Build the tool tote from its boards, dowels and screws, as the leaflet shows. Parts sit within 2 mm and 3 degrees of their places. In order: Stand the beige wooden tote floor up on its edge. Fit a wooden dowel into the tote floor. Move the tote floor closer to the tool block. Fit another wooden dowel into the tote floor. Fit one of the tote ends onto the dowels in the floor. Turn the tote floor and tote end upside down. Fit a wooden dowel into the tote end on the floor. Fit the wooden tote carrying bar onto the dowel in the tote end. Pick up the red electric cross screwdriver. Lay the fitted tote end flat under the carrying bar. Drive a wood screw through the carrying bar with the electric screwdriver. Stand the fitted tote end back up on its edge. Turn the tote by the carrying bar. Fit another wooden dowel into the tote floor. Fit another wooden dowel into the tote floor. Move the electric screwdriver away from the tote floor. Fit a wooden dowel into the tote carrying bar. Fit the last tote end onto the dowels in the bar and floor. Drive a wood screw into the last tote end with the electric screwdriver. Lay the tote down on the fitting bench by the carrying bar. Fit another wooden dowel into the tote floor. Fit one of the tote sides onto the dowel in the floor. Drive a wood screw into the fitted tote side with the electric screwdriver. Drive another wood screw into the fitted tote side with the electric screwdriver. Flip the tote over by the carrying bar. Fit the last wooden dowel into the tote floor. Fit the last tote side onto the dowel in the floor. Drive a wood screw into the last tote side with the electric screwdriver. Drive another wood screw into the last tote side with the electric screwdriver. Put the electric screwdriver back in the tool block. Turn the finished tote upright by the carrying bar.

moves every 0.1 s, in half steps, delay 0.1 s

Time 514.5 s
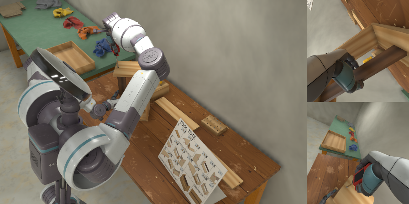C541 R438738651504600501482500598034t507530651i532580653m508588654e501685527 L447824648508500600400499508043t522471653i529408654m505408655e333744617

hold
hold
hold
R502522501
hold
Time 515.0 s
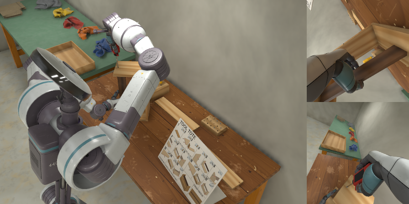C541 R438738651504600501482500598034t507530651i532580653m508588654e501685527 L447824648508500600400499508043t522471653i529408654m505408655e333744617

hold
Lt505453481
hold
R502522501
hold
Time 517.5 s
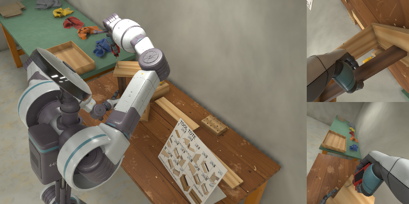C541 R438739651504600501481500598033t506530651i532580653m508589654e502686527 L447824648508500600400499508043t522471653i529408654m505408655e333744617

hold
R502522501
hold
R502522501
hold
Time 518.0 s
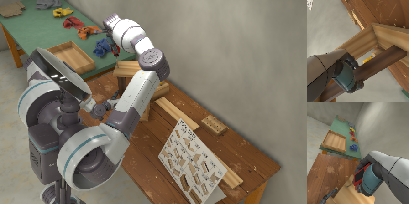C541 R438740651504600501481500598033t506530651i532580653m508589654e502686527 L447824648508500600400499508043t522471653i529408654m505408655e333744617

hold
hold
hold
R502522501
hold
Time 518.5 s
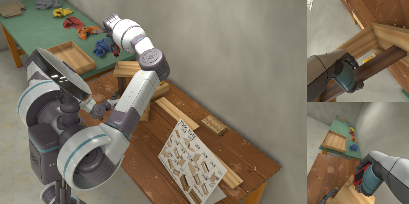C541 R438740651504600501481500598033t506530651i532580653m508589654e502686527 L447824648508500600400499508043t522471653i529408654m505408655e333744617

hold
hold
R502522501
hold
hold
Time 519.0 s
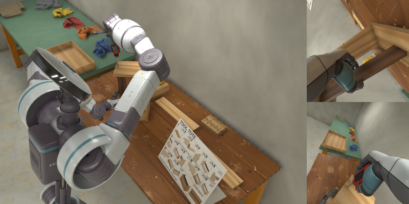C541 R438740651504600501481500598033t506530651i532580653m508589654e502686527 L447824648508500600400499508043t522471653i529408654m505408655e333744617

R502524501
hold
hold
Lt504453481
hold
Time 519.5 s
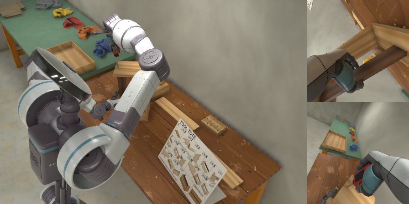C541 R438740651504600501481500598033t505530650i532580653m508589654e502687527 L447824648508500600400499508043t522471653i529408654m505408655e333744617

hold
hold
hold
hold
hold
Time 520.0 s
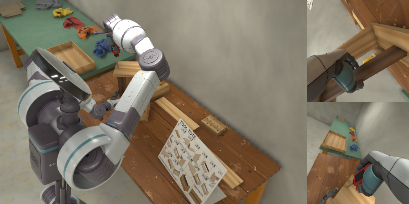C541 R438740651504600501481500598033t504531650i532579653m508589654e502687527 L447824648508500600400499508043t522471653i529408654m505408655e333744617

hold
hold
hold
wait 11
R503506500
R503488500
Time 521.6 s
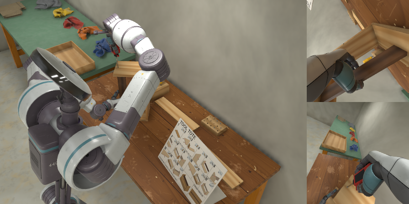C541 R438740651504600501481500598033t504531650i532579653m508589654e502687527 L447824648508500600400499508043t522471653i529408654m505408655e333744617

R502472501
R500460500
R498454499t512548482i498472489m499482494
R501458498
R501472498
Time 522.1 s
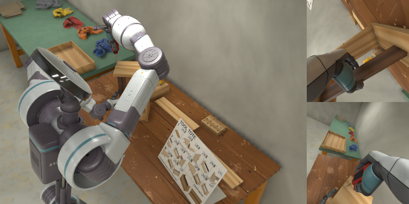C541 R438733651504600500482501598035t512529652i532582654m507588655e501684527 L447824648508500600400500508043t521471653i529408654m505408655e333744617

Rt510547482e497492498 L500500500
hold
hold
hold
Rt510547482
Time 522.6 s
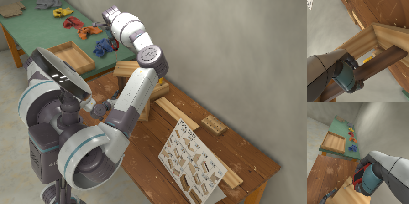C541 R438730651504600500483501598034t510530651i532581654m507588655e500682527 L447824649508500600400500508043t521471653i529408654m505408655e333744617

hold
R501502498
Rt510546482i497473489
hold
hold
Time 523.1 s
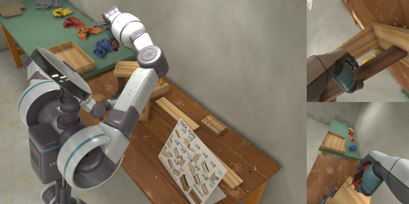C541 R438730651504600500483501598034t508530651i532581654m507588655e500682527 L447824649508500600400500508043t521471653i529408654m505408655e333744617

R500480497 L507494498500500503500
R502464494502498501500t511545483 L514488498500500507500
R520458473508492506500 L522484497500500510500
R543470445514484511500e596498441 L525484496500500513500
R566482422518478516500e632520419 L532480494501500516500
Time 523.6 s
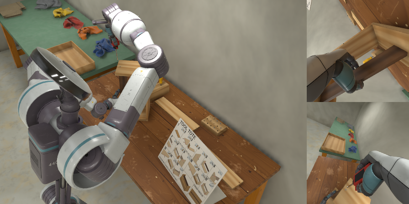C541 R438725649503600502480499598034t505531650i530581654m506589655e503681524 L449822649508500600400495508043t521471653i529408654m505408655e334743617

R574492410521474518500e642544409 L538476493501500518500
R575500409520472520500e639568404 L539478494501500518500
R569502410520472520500t511545484m501480493e625580401 L538482496501500518500
R567502413520472520500e613594402 L535484496501500518500
R567504413520472520500e600604402 L535484496501500518500
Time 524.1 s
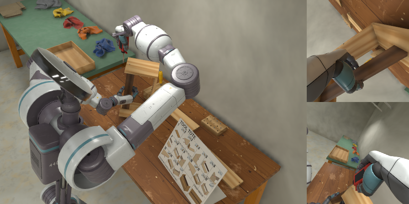C541 R455722629486597520462477589033t504531650i529581654m507589655e536692501 L457817648508500600402480508043t521472653i529409654m505408655e338741619

R574504410519474519500e586612404 L538486496500500517500
R577502410517476518500e571614404 L541484495500500517500
R583504412515478516500e556606404 L541488495500500520500
R582508416512482514500e543594408 L541490495500500520500
R584506420507488510500e537576410 L540490497501500518500
